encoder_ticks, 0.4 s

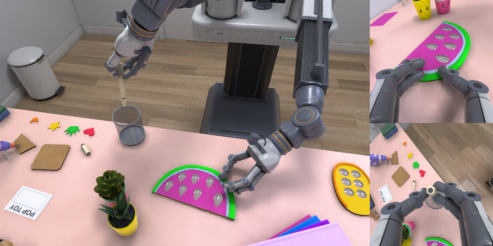R joints 6 106 252 -34 -105 -158, 673 -371 229, -8 -54 -84, -81 53 -26, 6, tips 0 -11 145, 12 12 147, -12 11 146. L joints -6 81 235 59 -50 -3, 815 -70 25, 50 -71 -49, -87 -44 -24, 21, tips 0 19 145, 12 -18 147, -12 -19 147. Torso joints 491. Camera 1153 -91 606, -65 -16 -74, -20 98 -4
2118,3253,252,1659,857,251,6,0,-11,145,12,12,147,-12,11,146,1982,2967,235,2721,1475,2014,21,0,19,145,12,-18,147,-12,-19,147,491

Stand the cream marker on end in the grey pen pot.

2123,3247,253,1640,861,237,0,0,-8,144,12,7,145,-12,10,146,1981,2965,236,2719,1476,2013,26,0,25,147,12,-18,147,-12,-18,147,491
